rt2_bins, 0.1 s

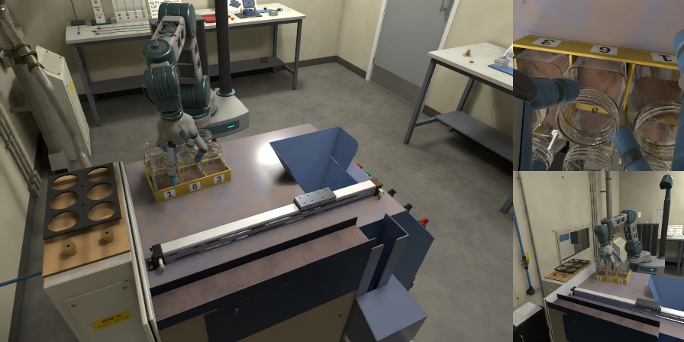R 495 -174 120, -18 13 -98, -61 -80 0, 51, tips 0 -37 157, 97 0 156, 0 32 157, -97 0 155. Base. Camera 1311 -326 696, -71 34 -62, 42 91 1

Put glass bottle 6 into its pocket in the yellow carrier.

0 128 128 127 129 130 128 198 128 125 129 128 128 128 128 133 130 128 128 128 128 128 128
